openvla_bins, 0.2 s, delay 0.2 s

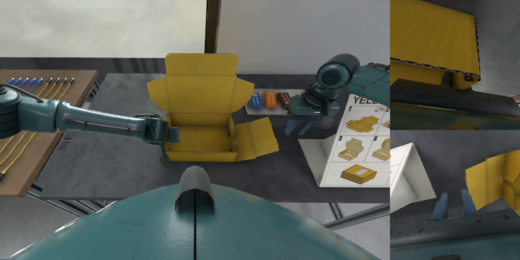R 313 1 546, 0 62 79, -100 -1 1, 30. L -106 29 665, 0 13 99, -100 -2 1, 9. Base. Head 0 52. Camera 564, 0 -62 -78

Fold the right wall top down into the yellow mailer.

128 126 149 128 128 128 69 128 128 128 128 128 128 0 128 128 128 128 128
